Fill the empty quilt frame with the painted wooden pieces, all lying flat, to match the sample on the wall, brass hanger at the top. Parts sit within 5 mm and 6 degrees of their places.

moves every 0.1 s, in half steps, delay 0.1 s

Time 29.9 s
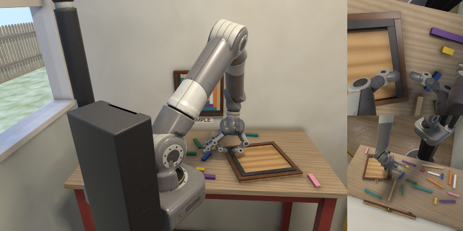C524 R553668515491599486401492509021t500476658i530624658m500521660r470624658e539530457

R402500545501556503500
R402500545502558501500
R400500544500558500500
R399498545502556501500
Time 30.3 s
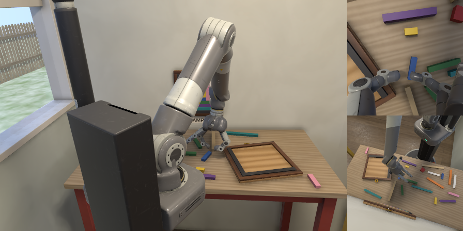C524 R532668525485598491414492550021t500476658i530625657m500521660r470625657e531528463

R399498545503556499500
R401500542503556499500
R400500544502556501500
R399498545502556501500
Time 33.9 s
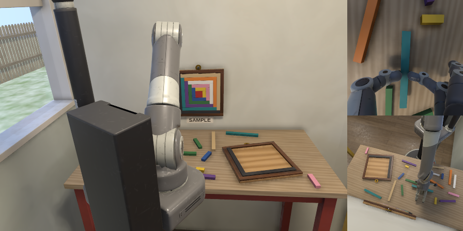C524 R475673551487599511514491599012t500480658i530610668m500516661r470610668e492529481

R548474475498496499500i500498501m500495498r500498501
R572480465497494501500
R591490455497494501500
R601496450499494502500
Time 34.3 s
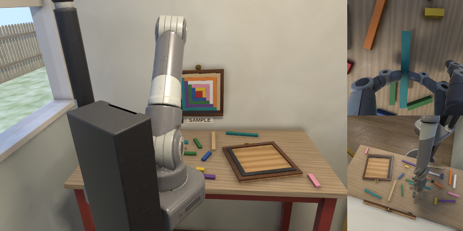C524 R485667546487599510511491599012t500480658i530606670m500515661r470606670e498524475

R604500447500494500500
R604500447498494499500
R604500447497496501500
R604500450497496501500
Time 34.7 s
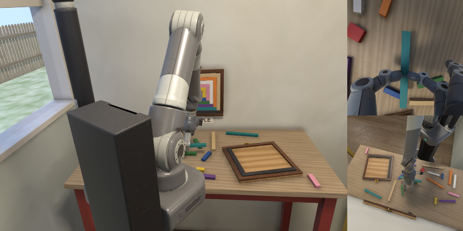C524 R507667534487599509506491599012t500480658i530606670m500515661r470606670e510521467

R605500448498494499500
R604500447498494499500
R604500447497494501500
R602500449497494501500
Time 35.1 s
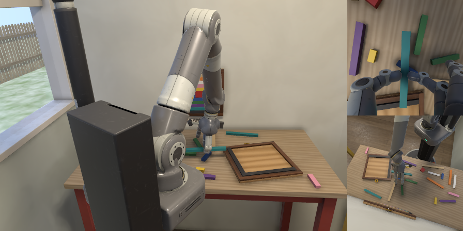C524 R530667523486599508502492600012t500480658i530606670m500515661r470606670e522520459

R605500448498494499500
R604500450498494499500e538508475
R604500447498494499500e537510477
R602502449498496499500
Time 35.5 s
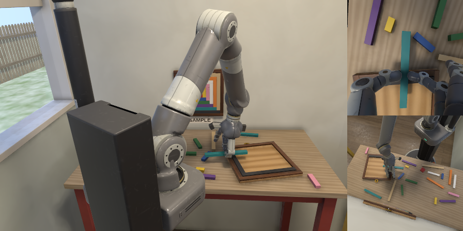C524 R553667511486599506497493600012t500480658i530606670m500515661r470606670e531522452

R604502447498496499500
R602502449498494499500
R597504452498494499500
R583508460500496500500
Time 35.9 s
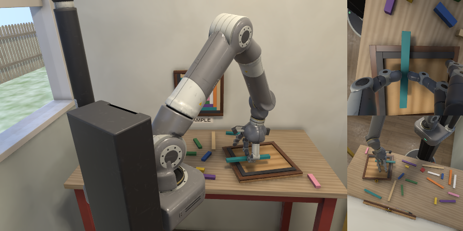C524 R576667499486599505492494600012t500480658i530606670m500515661r470606670e541526446

R564512466500496500500
R543510476498496499500
R526506486
R513504495
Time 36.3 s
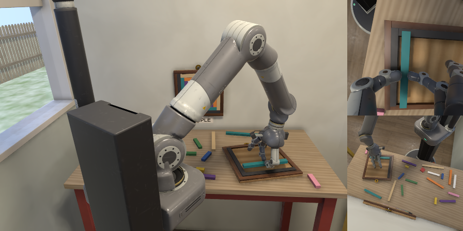C524 R591669491485599504489494599012t500480658i530606670m500515661r470606670e549531443

hold
hold
R497498501
R497500501
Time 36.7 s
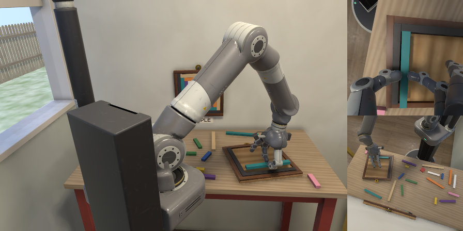C524 R592670491485599504489495599012t500480658i530606670m500515661r470606670e549531443

R499508502
R499518502500502500500
R499522502
R500520500
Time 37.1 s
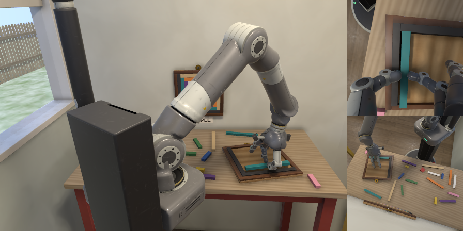C524 R592672491485599504489495599012t500480658i530606670m500515661r470606670e550532444

R496510495
R492502490501502498500
hold
R498500496500500500500
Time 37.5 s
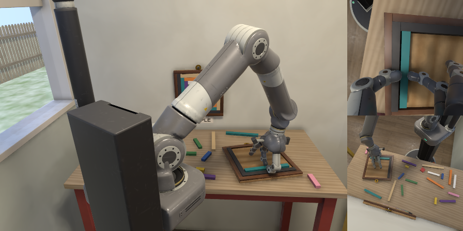C524 R591674490486599504490495599012t500480658i530606670m500515661r470606670e550533444

hold
hold
Rt500502499m500496498
Rt500501500m500499499
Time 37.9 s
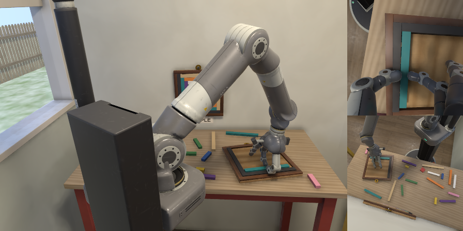C524 R591675490486599504490495599012t500480658i530606670m500515661r470606670e550533443

R500500500t500499500m500501500
Rt500498500m500502500
Rt500496500m500504500
Rt500497500i500509494m500505500r500509494
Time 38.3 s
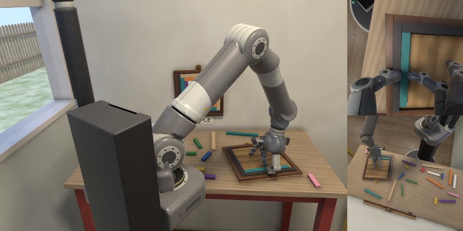C524 R591675489486599504490495599013t500480658i530606670m500516661r470606670e550533443

Ri500513491r500513491
Ri500513491r500513491
R500498500i500509493r500509493
R500488500i500506495m500500499r500506495
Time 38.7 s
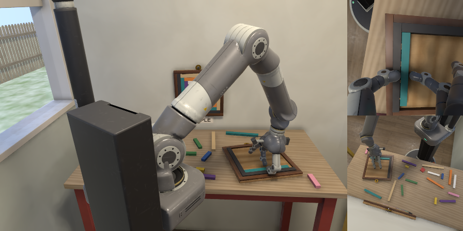C524 R591675489486599504490495599020t500477658i530618663m500521661r470618663e550533443

R499476502i500504496r500504496
R498470511498502499500i500503498r500503498
R495472525497504498500
R490482551492510497500
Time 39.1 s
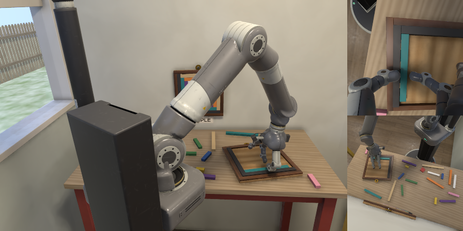C524 R591670490486599504491495599021t500476658i530624657m500521660r470624657e548530443

R486492575489512495500
R481498596487514494500
R479498606487514494500
R478500608487516494500
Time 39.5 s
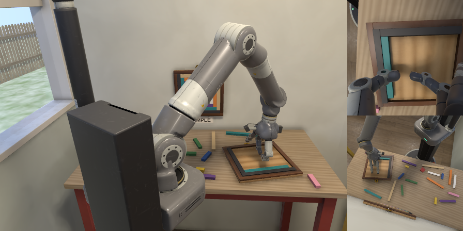C524 R588668506490599498500502600021t500476658i530625657m500521660r470625657e544533455

R479500606487516494500
R479500609487514494500
R479500609489514495500
R479502602489514495500
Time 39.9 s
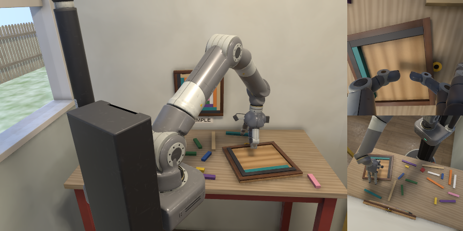C524 R584667529493599489512512599021t500476658i530625657m500521660r470625657e538543473

R484500595488512497500
R484500584489512498500
R488502571492512497500
R491502552494508498500
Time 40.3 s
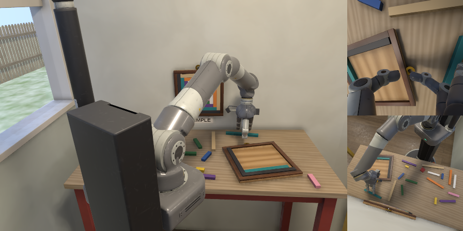C524 R580667550493598480522521595021t500476658i530625657m500521660r470625657e534561488

R496502531496504499500
R498500513498502499500
hold
hold
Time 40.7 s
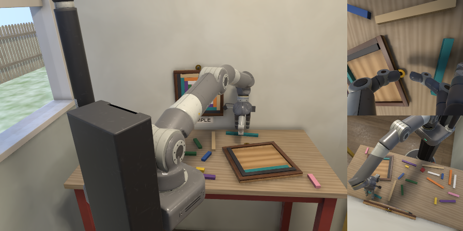C524 R579668558493597476527525593021t500476658i530625657m500521660r470625657e533574494

hold
R501520496
R500538493
R501534496
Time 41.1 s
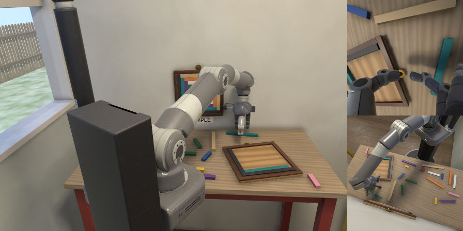C524 R578669558493597477527524593021t500476658i530625657m500521660r470625657e533573494

R500518500
R499506494
R496502488
R494500474
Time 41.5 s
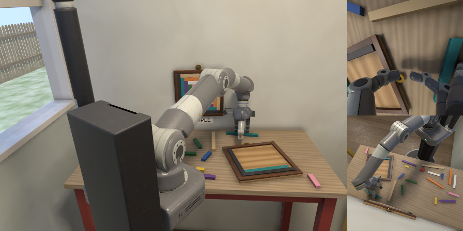C524 R578674557493597477527524593021t500476658i530625657m500521660r470625657e533575494

R489498463
R487498455
R488498451
R487500448
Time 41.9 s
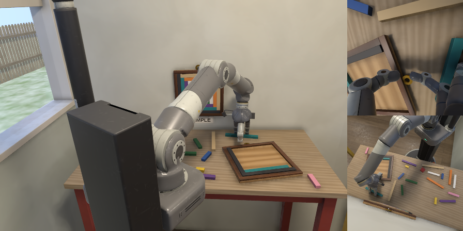C524 R576674550494597477527524593021t500476658i530625657m500521660r470625657e533564490

R488500451
R489498463
R493498478
R498500489
